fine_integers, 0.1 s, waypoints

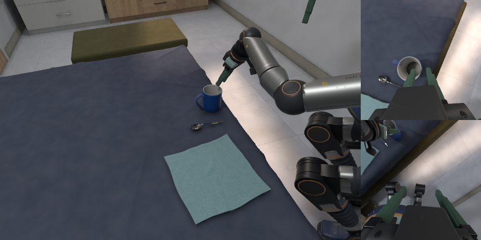R 358 -139 348, 1 0 -100, 0 -100 0, 80. L 591 32 113, 41 -11 -91, -27 -96 -1, 28. Camera 327 816 657, 38 -63 -68, -88 -48 -4
35839,-13917,34799,31408,-1,159,8000,59052,3211,11336,29919,-4082,6592,2769

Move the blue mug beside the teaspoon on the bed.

35845,-13949,34787,31425,-2,1,8000,60269,2869,9033,29920,-4060,6584,2769
